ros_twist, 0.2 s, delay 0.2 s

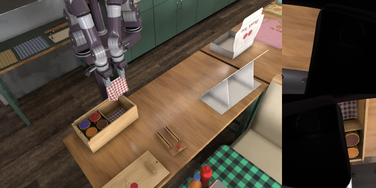R 345 -212 285, 0 0 -100, 100 10 0, 2. L 335 -107 283, 0 0 -100, -100 -10 0, 3. Base. Camera 1217 -529 1092, -60 36 -71, 60 79 -10

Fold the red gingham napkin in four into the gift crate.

right_twist: {linear: {x: 0.000, y: 0.000, z: 0.000}, angular: {x: 0.00, y: 0.00, z: 0.00}}
right_gripper: {position: 0.000}
left_twist: {linear: {x: 0.000, y: 0.000, z: 0.000}, angular: {x: 0.00, y: 0.00, z: 0.00}}
left_gripper: {position: 0.000}
cmd_vel: {linear: {x: 0.003, y: -0.085}, angular: {z: 0.00}}
